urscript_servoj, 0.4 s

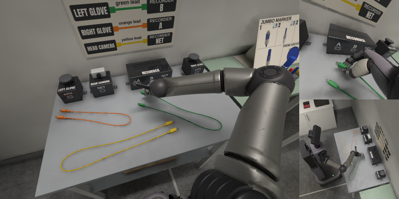R joints 124 60 39 115 46 51 -52, 550 -230 66, 32 32 -89, 71 -71 0, 4, tips 12 29 104, 20 46 105, 6 47 105, -8 34 52. Torso joints 679. Base. Head -26 50. Camera 120 -36 568, 58 -29 -76, -44 -90 0
servoj([2.1673, 1.0525, 0.6720, 1.9996, 0.8053, 0.8897, -0.9061])
rq_move(241)
set_thumb([0.012, 0.029, 0.104])
set_index([0.020, 0.046, 0.105])
set_middle([0.006, 0.047, 0.105])
set_ring([-0.008, 0.034, 0.052])
set_torso([0.679])
set_base([0.000, 0.000, 0.0000])
set_head([-0.4586, 0.8669])

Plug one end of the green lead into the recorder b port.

servoj([2.1789, 1.0577, 0.6709, 2.0027, 0.8157, 0.8921, -0.9180])
rq_move(255)
set_thumb([0.014, 0.046, 0.097])
set_index([0.018, 0.037, 0.101])
set_middle([0.005, 0.038, 0.101])
set_ring([-0.008, 0.034, 0.049])
set_base([0.000, 0.000, 0.0003])
